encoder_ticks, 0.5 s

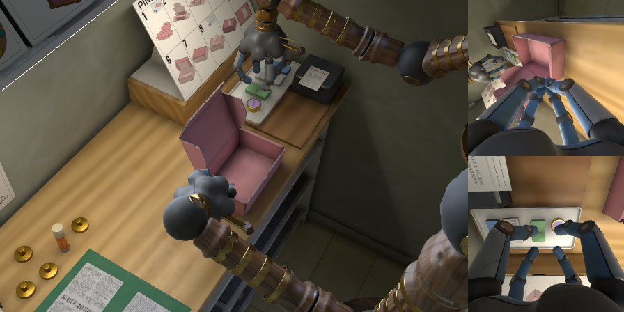R joints 44 37 -54 87 31 -108 -31, 711 -344 905, 0 0 -100, 70 71 0, 50, tips 0 -35 178, 37 0 178, 0 35 178, -37 0 178. L joints 3 1 4 114 48 -99 -35, 582 86 934, 21 -71 -67, -64 41 -64, 0, tips 0 7 179, 9 -2 180, 0 -11 179, -10 -2 180. Torso joints 459. Base. Camera 171 737 1983, 32 -56 -77, -85 -53 4
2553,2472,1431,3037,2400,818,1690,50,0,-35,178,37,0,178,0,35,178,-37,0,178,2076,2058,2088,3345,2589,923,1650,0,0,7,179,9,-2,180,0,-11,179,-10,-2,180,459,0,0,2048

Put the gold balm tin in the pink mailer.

2528,2435,1416,3016,2370,864,1708,54,0,-37,179,38,0,179,0,37,179,-37,0,179,2077,2058,2089,3344,2589,924,1649,0,0,-17,163,-28,0,153,0,23,154,27,0,153,459,0,0,2048
